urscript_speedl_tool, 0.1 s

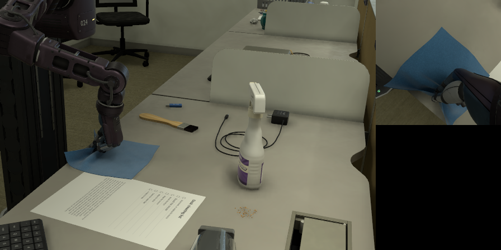R -214 522 1116, -70 68 20, 66 73 -19, 0, tips 12 36 105, 15 43 106, 5 38 53, -9 36 47, -18 35 43. Camera 541, 1 38 93, 100 -4 0

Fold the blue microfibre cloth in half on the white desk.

speedl(in_tool([0.000, 0.000, 0.000, 0.00, 0.00, 0.00]), a=5)
rq_move(255)
set_thumb([0.000, 0.000, 0.000])
set_index([0.000, 0.000, 0.000])
set_middle([0.000, 0.000, 0.000])
set_ring([0.000, 0.000, 0.000])
set_little([0.000, 0.000, 0.000])
